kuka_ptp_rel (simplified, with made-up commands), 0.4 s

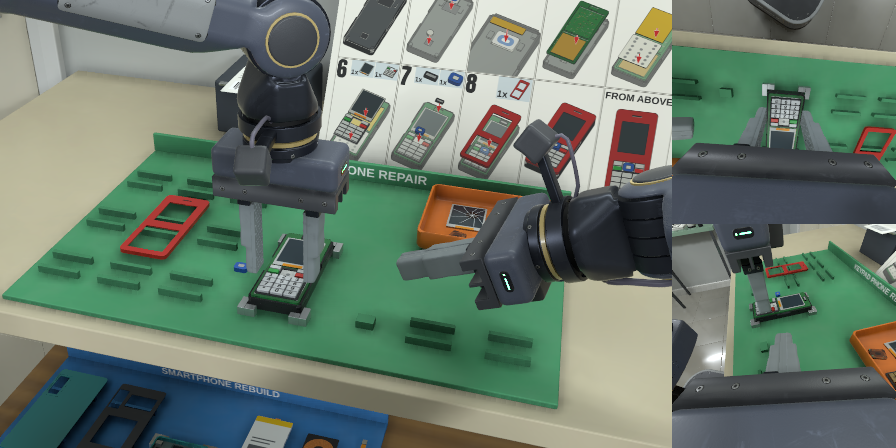R joints 3 53 30 80 25 55 80, 493 107 60, -21 86 -45, 97 24 0, 0. L joints 25 21 42 102 -35 71 -126, 430 210 50, 0 0 -100, -41 91 0, 44. Torso joints 405. Camera -16 -212 468, 66 53 -52, 64 -77 2

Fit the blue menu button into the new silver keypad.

R: GRIP(0.9)
L: PTP_REL {A1 1.26, A2 -0.51, A3 -0.13, A4 -0.47, A5 0.37, A6 0.26, A7 -1.87}
L: GRIP(40.3)
